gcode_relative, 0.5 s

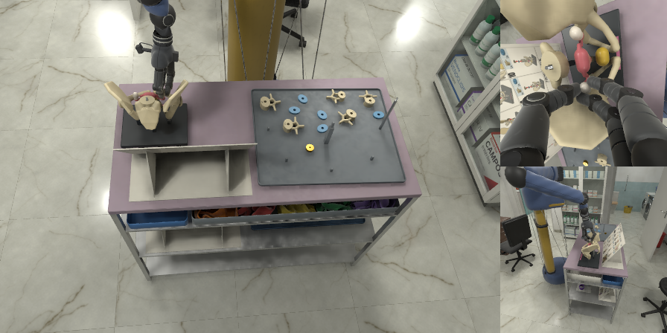R 184 -754 1063, 15 -24 -96, -60 75 -29, 0, tips 0 -15 176, 15 14 178, -15 -3 173. Base. Camera 1033 -1203 2159, -34 38 -86, 66 75 6

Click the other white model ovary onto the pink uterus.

G91 G1 X-0.7 Y0.2 Z5.1
M100 (index) 0.0 -1.2 -1.0
M100 (middle) 0.0 1.2 0.5
